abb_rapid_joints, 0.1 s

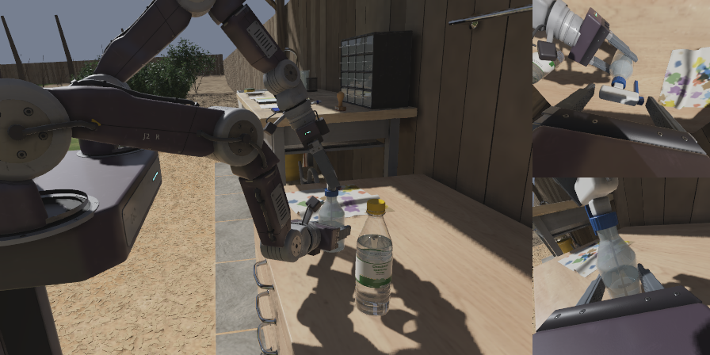R joints -32 94 69 160 59 6, 555 208 50, 63 73 -26, 76 -65 0, 64. L joints 7 38 104 31 15 -46, 550 211 190, 42 -9 -91, 20 98 0, 110. Torso joints 555. Camera 290 -627 452, 11 95 -29, 99 -13 -5
T_ROB_R: MoveAbsJ [-31.7,93.7,69.4,160.1,59.0,6.0], vmax, fine, tool0;
T_ROB_R: g_MoveTo 64.2;
T_ROB_L: MoveAbsJ [6.8,38.1,104.4,30.5,15.4,-46.3], vmax, fine, tool0;
T_ROB_L: g_MoveTo 109.8;
Set_torso [555.3];

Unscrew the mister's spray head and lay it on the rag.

T_ROB_R: g_MoveTo 54.3;
T_ROB_L: MoveAbsJ [6.8,38.1,104.6,30.9,15.4,-46.7], vmax, fine, tool0;
